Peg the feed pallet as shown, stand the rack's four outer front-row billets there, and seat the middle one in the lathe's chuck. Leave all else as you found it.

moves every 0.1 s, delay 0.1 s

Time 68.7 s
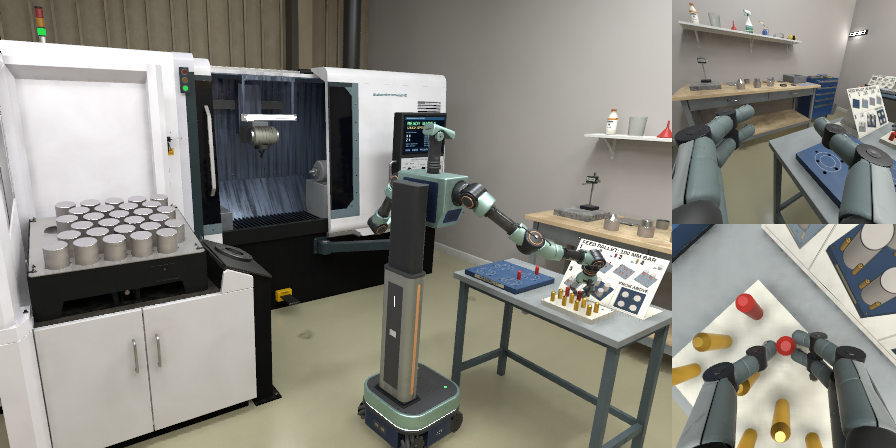C515 R804721762507590544599500484014t500484645i512517647m488514647e723649737 L694655925600500502502501400066t500542645i512459647m488459647e564671890

Rt500499500m500499500
Rt500504499i500498500m500498499
Rt500506498i500497500
R499496500i500497499
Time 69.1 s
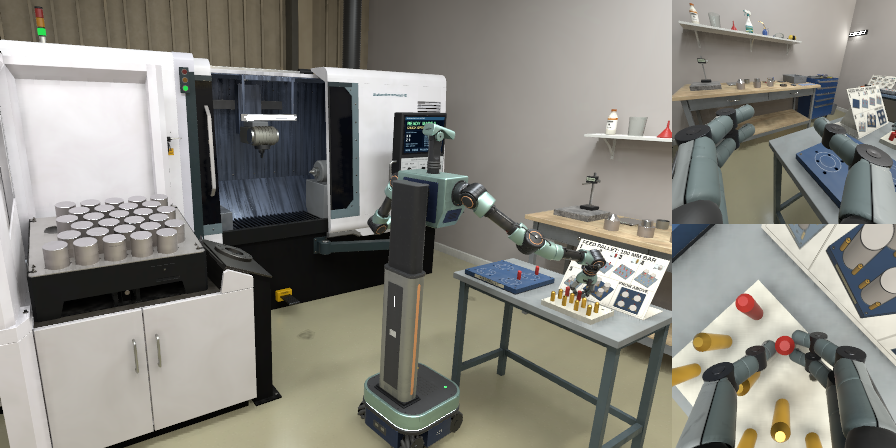C515 R804721762507590544599500484013t500484646i512517647m488513647e723649737 L694655925600500502502501400066t500542645i512459647m488459647e564671890

R499488500i500496499m500497499
R499478501t500505498i500495498m500496498
R499466501m500495498
R497457505t500506497i500494498
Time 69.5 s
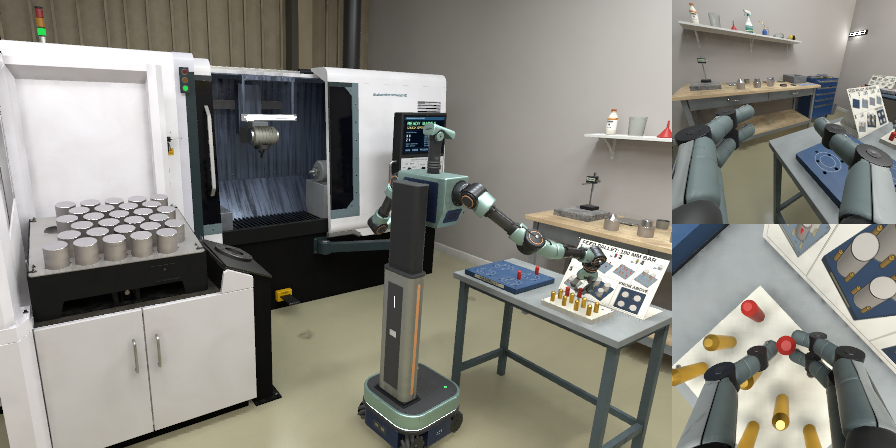C515 R805716762507590544599500484012t500485645i512516647m488512646e722648734 L694655925600500502502501400066t500542645i512459647m488459647e564671890

R493452515t500507497
R489459530500499500500t500508497i500493498m500495499
R484475547500498500500
R481491559499497500500
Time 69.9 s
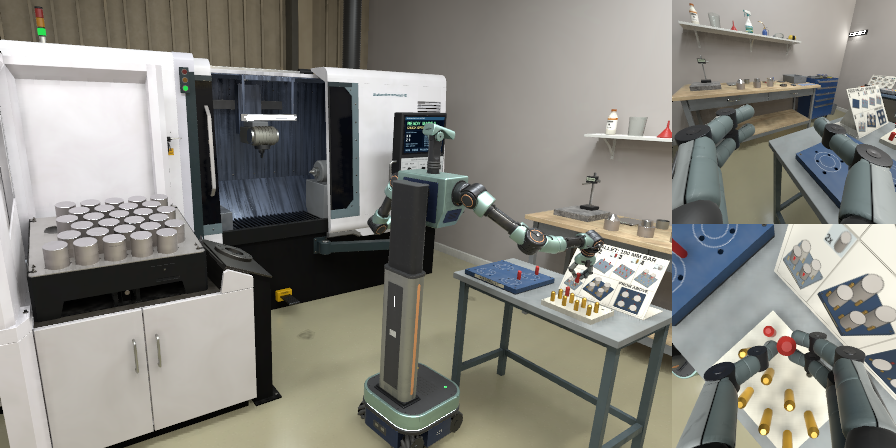C515 R802699770507590543599499485011t500486645i512516646m488512646e720645727 L693655925600500502502501400066t500542645i512459647m488459647e564671890

R479497567499497500500
R479496567499497500500
R477496567500497500500
R476498567500497500500
